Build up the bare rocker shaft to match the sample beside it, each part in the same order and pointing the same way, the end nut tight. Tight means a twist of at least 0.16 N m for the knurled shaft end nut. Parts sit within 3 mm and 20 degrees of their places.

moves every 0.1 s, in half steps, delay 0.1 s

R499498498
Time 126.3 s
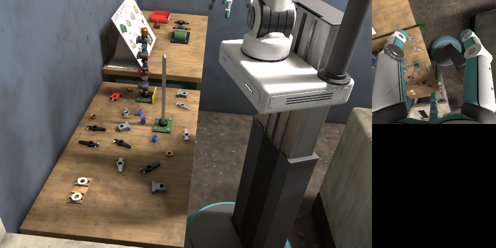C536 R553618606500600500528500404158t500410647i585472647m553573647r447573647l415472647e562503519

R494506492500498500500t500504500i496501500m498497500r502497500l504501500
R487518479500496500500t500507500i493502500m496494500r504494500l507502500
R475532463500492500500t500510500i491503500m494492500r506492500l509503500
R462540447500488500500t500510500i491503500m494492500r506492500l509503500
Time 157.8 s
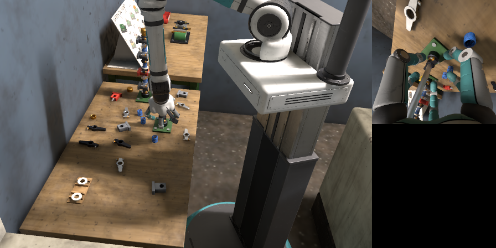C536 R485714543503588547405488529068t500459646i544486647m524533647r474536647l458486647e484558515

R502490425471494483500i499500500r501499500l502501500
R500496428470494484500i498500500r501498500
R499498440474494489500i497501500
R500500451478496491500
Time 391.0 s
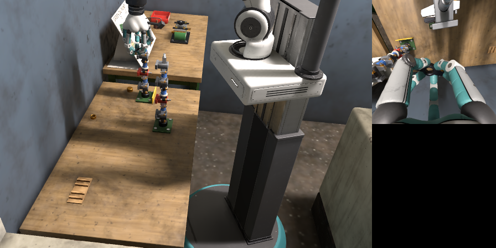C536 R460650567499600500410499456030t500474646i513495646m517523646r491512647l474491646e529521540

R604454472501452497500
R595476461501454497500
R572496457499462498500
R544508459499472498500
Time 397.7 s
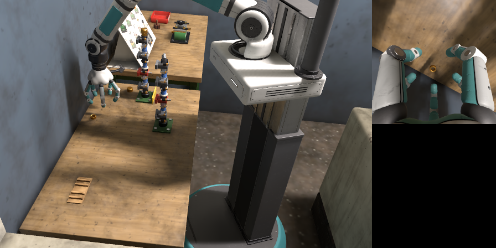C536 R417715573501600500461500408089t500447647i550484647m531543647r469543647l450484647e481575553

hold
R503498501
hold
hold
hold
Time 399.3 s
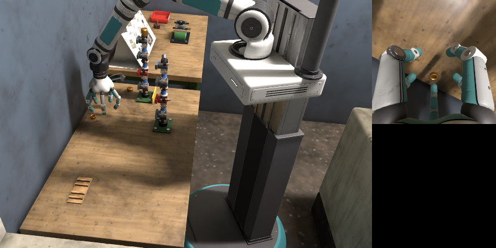C536 R417726573501600500461500408089t500447647i550484647m531543647r469543647l450484647e479583554

R502528499
R502520499
R502512499
R507508501
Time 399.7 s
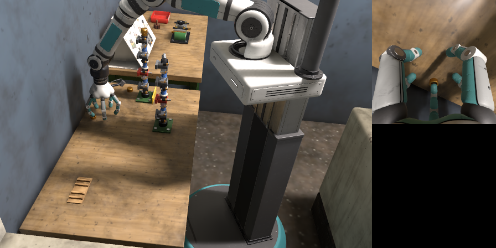C536 R417732573500600500461500408089t500447647i550484647m531543647r469543647l450484647e477589554

R513502503
R518500504
R523498506
R522498504
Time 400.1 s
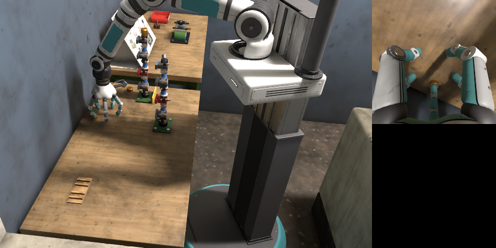C536 R420733574500600500461500408090t500447647i550484647m531543647r469543647l450484647e478589555

R514496502
R507492501
R502484499
R502474499
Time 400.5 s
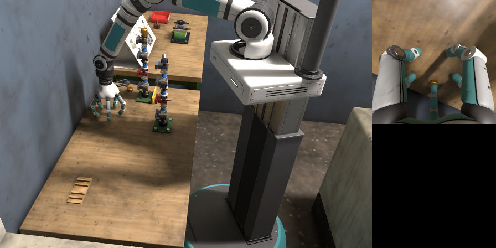C536 R422732575500600500461500408090t500447647i550484647m531543647r469543647l450484647e478587556

R502466499
R503458501
R503456501
R502468499
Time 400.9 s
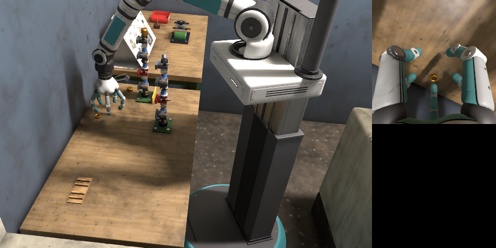C536 R422725575500600500461500408090t500447647i550484647m531543647r469543647l450484647e480581555

R500484500
R502496499500498500500
hold
hold
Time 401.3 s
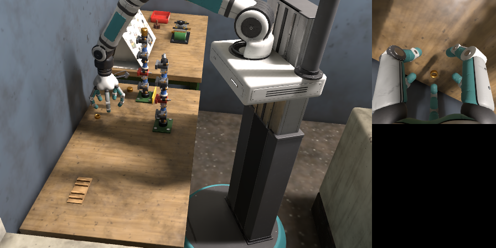C536 R422722575500600500462500408090t500447647i550484647m531543647r469543647l450484647e480578555

hold
R502484499
R500470500t500502500i498501500m499499500r501498500l502501500
R492462493t500506500i495502500m497496500r503496500l505502500
R483464484500498500500t500509500i492503500m495493500r505493500l508503500
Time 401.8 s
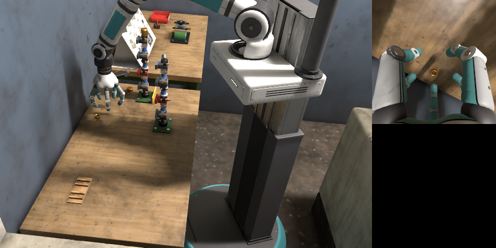C536 R422719575500600500462500408089t500447647i550484647m531543647r469543647l450484647e481575555

R465484475500494500500t500510500i490503500m494491500r507491500l510503500
R456506471500494500500t500511500i489503500m493490500r507491500l511503500
R462516474500496500500t500511500i489503500m493490500r507491500l511503500
R475512481500496500500t500511500i489504500m493491500r507491500l511504500
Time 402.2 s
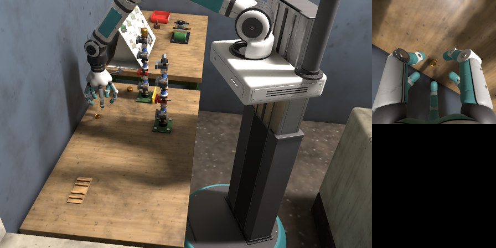C536 R415716570500600500465500406067t500459647i540487647m525534647r475534647l460487647e480577551

R487506488t500506500i495502500m497496500r504495500l506502500
R496502496t500505499i494502499m497495499r504495499l506502499
Rt500507497i491503496m494492496r506491496l510503496
Rt500502500i498500500m499499500r501498500l502501500
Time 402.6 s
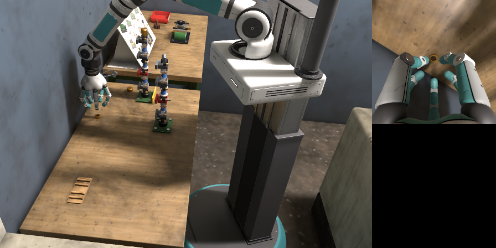C536 R411718567501600500466500406047t500469647i530490647m519526647r481526647l470490647e478581550

Rt500501500i498501500m499499500r501498500l502501500
Rt500506498i491503497m495493497r505492496l509503496
R502500499t500499501i501500501m500501501r499501501l499499501
R502518499t500497501r498503501
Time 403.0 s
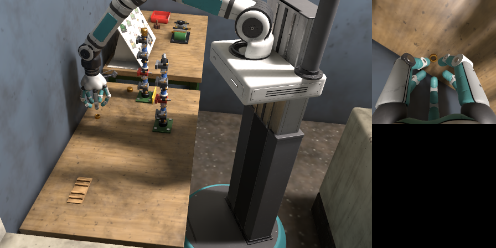C536 R411718567500600500466500406035t500474645i524492645m515521645r485520645l476493645e478581550

R502538499
R502548499
R502548499
R502542499l499500500
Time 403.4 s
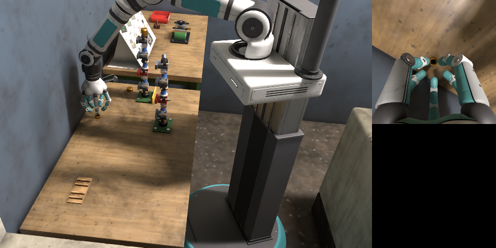C536 R411725567501600500466500406041t500471646i527491647m516523647r483523646l473491647e477587550

R500534500
R500522500
R502514499
hold
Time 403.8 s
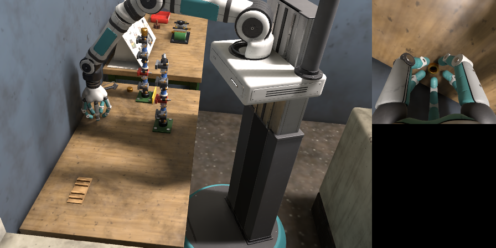C536 R410733567501600500466500406041t500471646i527491647m517523647r483523646l473491647e476594550

R502500499
hold
hold
Rt500503500i496501500m498497500r502498500l504501500
Rt500505500i495502500m497496500r503497500l505502500
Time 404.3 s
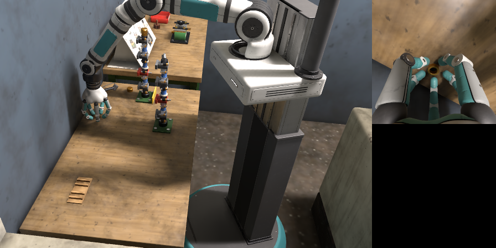C536 R410734567500600500466500406041t500471646i527491647m517523647r483523646l473491647e475595550

Ri495502500m497496500r503497500l505502500
Rt500505500i495502500m497495500r502496500l505502500
Rt500505500i495502500m497495500r502496500l505502500
Rt500505500i494501500m497495500r502496500l506502500
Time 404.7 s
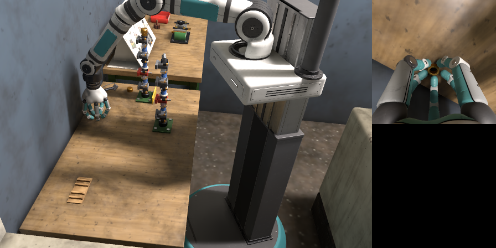C536 R410734567500600500466500406029t500477647i521493647m513518647r486519646l479493647e475595550

Rt500505500i494501500m497495500r503496500l506502500
Rt500503500i494502499m498497499r503496500l501500499
Rt500499500i499500499m500499499r503496500l501500499
Rt500504498i494502497m496495497r503497498l507502497
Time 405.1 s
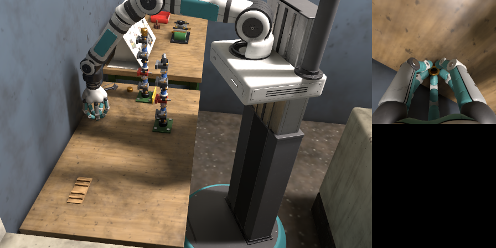C536 R410734567500600500466500406023t500480647i518494648m511516647r488515647l481494647e475595550

Rt500508496i489504494m493490495r506493495l513504494
Rt500512494i483506491m490486492r509489492l518505491
Rt500512494i483506490m490486491r509488491l518505490
hold
hold
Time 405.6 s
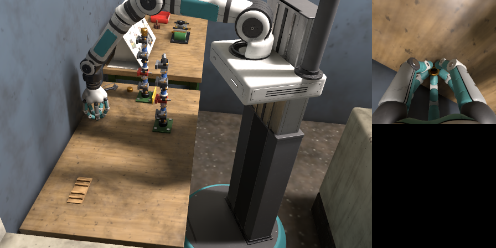C536 R410734567500600500466500406020t500482646i517495647m511514647r489515646l482495647e475595550

R503486501t500510495i485504492m491488492r508490493l516504492
R503470501t500509496i486504493m491489493r507491494l515503493
R509446504t500508496i487504493m492490493l514503493
R518426509i488504494m492490494r506492495
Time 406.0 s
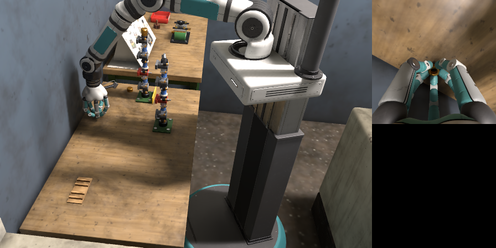C536 R411730567500600500466500406020t500482647i517495647m511514647r489515646l482495647e476592550

R531406518t500508496m493491494l513503494
R546396524500498500500i489503494r506493495
R553392525
R555394524m493491495l512503494
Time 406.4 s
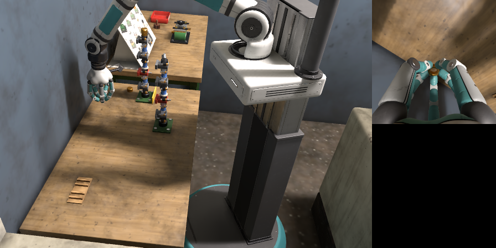C536 R418710572499600500467500406020t500482647i517495647m511515647r489515646l482494648e481573552

R561396523
R566398520499498498500m494492495
R569398517i490503495
R571398511r506493496
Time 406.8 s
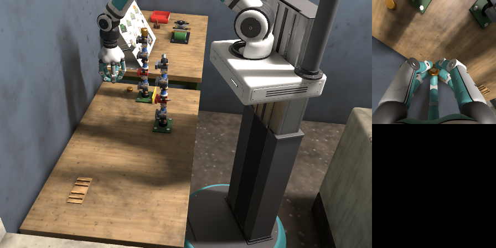C536 R431688576499600500468500405020t500482647i517495647m511515647r489515646l482495648e494551552

R577400510499498498500
R581402508
R581404501
R580408491501498497500
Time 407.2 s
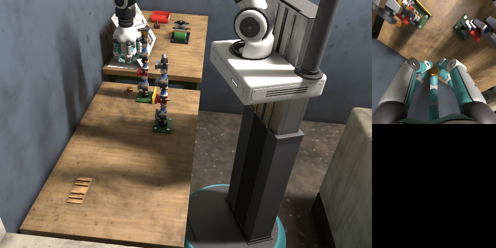C536 R448666578499600500469499405021t500482647i517495647m511515647r489515646l482495648e511533550

R587414481
R591422472500498500500
R596434460
R599446452499498498500
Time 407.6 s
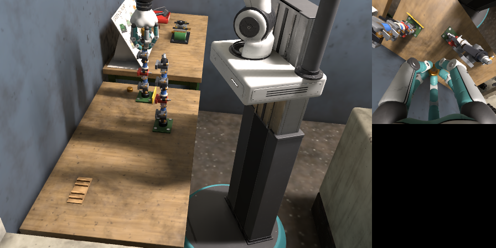C536 R467649573499600500470500405021t500482647i517495647m511515647r489515646l482495648e533520541

R586464443
R568482439
R542500445
R521510458499498498500t500507497i490502495m493492495r506492495l513502494
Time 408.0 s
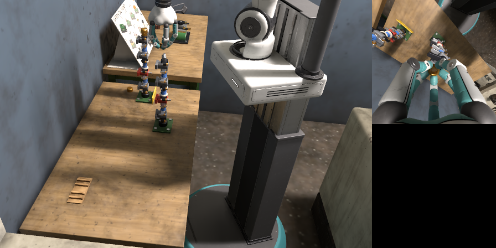C536 R484642561499600500470500404021t500482647i517495647m511515647r489515646l482495648e555515530

R506510477
R500506491
hold
hold
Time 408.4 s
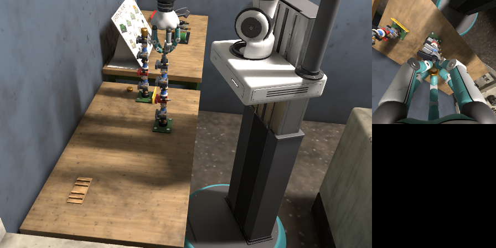C536 R485644556500600500471500404021t500482647i517495647m511515647r488515646l482494648e557515529

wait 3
R499500503
hold
R501500502
hold
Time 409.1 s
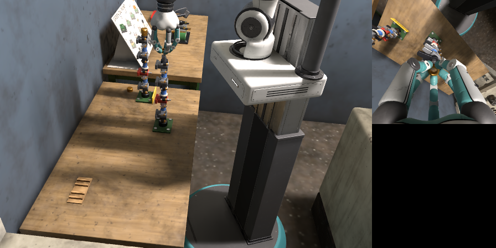C536 R485644556500600500471500404021t500482647i517495647m511515647r488515646l482494648e557515529

hold
R501506502i491502496m494493496
R503514501i492502496m495494496r505494496l512502494
R503518501t500506496l511502494
R501518502t500506497m495494497
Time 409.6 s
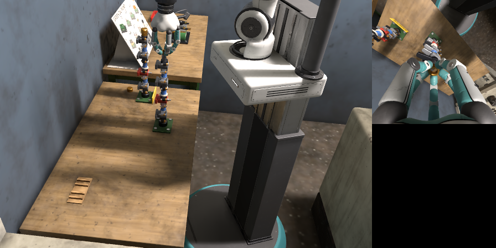C536 R486647556500600500471500404021t500482647i517495647m511515647r488515646l482494648e556515530

R500520500i493501497l511502495
R500520500m495495497r504495497l510501495
R500514500
R500510500t500504498i495501498m497496498r503496498l508501497
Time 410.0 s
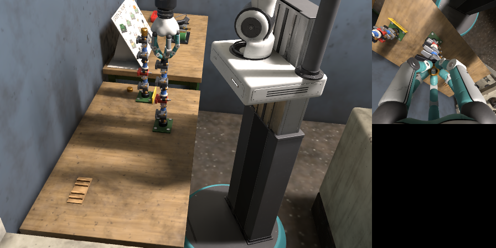C536 R485650557500600500471500404021t500481647i517494647m511515647r489515646l482494647e552515531

Rt500502499i498501499m499499499r501499499l503501499
R502498499t500500499i500500499m500501500r500501500l500501500
R503498501t500499500i501500500m500501500r500501500l500500499
R501500502m500501500r500501500l500500499
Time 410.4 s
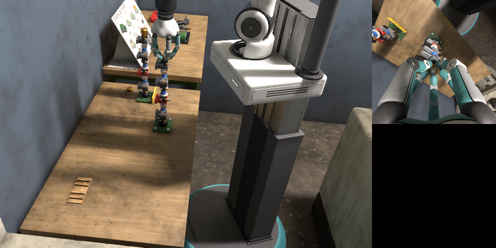C536 R485652556500600500471500404023t500480647i518494647m511516648r488516647l481494648e551515531

R500502500t500499500i501500500m501501500r499501500l499499500
R500500500t500497500i503499500m502502500r498502500l497499500
Rt500494499i507498499m504506499r496505499l493497499
Rt500492500i509497499m505507499r495507500l492497499
